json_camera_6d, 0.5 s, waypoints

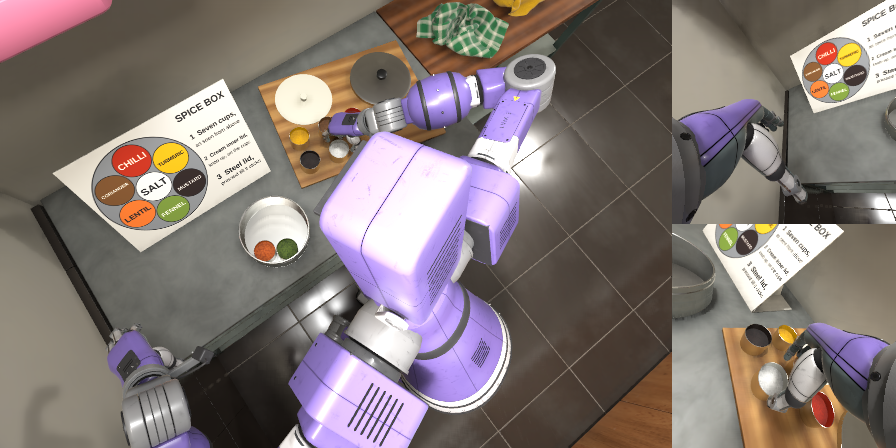R 12 -224 1071, -5 25 97, -93 -36 5, 42, tips 15 8 124, 15 85 126, 6 44 74, -10 40 66. L -316 222 685, -5 25 97, 84 54 -9, 96, tips 15 12 123, 21 -106 124, 4 -106 125, -13 -107 122. Base. Camera 1060, 5 -25 -97
{"right": {"position": [0.012, -0.224, 1.071], "rotation": [-0.364, 0.896, -0.252, -0.930, -0.365, 0.047], "gripper": 0.042, "thumb": [0.015, 0.008, 0.124], "index": [0.015, 0.085, 0.126], "middle": [0.006, 0.044, 0.074], "ring": [-0.010, 0.040, 0.066]}, "left": {"position": [-0.316, 0.222, 0.685], "rotation": [0.542, -0.805, 0.240, 0.839, 0.536, -0.094], "gripper": 0.096, "thumb": [0.015, 0.012, 0.123], "index": [0.021, -0.106, 0.124], "middle": [0.004, -0.106, 0.125], "ring": [-0.013, -0.107, 0.122]}, "base": [0.000, 0.000, 0.000]}

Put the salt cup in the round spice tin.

{"right": {"position": [0.011, -0.223, 1.077], "rotation": [-0.364, 0.897, -0.252, -0.930, -0.365, 0.046], "gripper": 0.047, "thumb": [0.015, 0.004, 0.124], "index": [0.015, 0.089, 0.126], "middle": [0.006, 0.044, 0.074], "ring": [-0.010, 0.041, 0.065]}, "left": {"position": [-0.316, 0.222, 0.685], "rotation": [0.542, -0.805, 0.241, 0.839, 0.537, -0.094], "gripper": 0.096, "thumb": [0.015, 0.012, 0.123], "index": [0.021, -0.106, 0.124], "middle": [0.004, -0.106, 0.125], "ring": [-0.013, -0.107, 0.122]}, "base": [0.000, 0.000, 0.000]}
